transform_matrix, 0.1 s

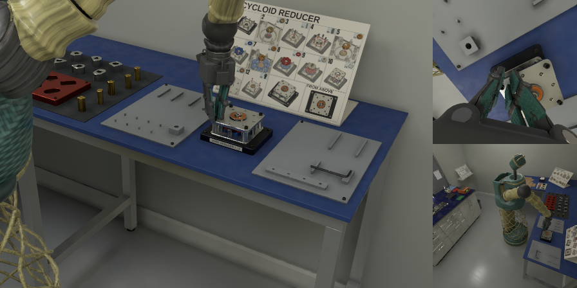R 633 -185 75, -1 0 -100, 87 -49 -1, 13. Base. Camera -329 -1062 722, 64 58 -50, 69 -72 5
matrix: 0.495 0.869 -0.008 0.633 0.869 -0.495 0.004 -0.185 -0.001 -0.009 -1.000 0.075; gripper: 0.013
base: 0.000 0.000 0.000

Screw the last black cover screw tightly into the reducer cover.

matrix: 0.494 0.870 0.002 0.634 0.870 -0.494 0.003 -0.171 0.003 0.000 -1.000 0.075; gripper: 0.012
